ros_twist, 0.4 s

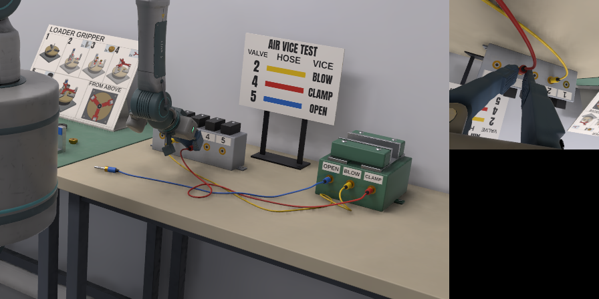R 695 32 70, 81 14 -57, -18 98 0, 12. Camera -696 -1136 607, 76 58 -29, 62 -78 9

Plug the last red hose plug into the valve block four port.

twist: {linear: {x: 0.003, y: 0.001, z: -0.001}, angular: {x: 0.00, y: 0.00, z: 0.00}}
gripper: {position: 0.008}
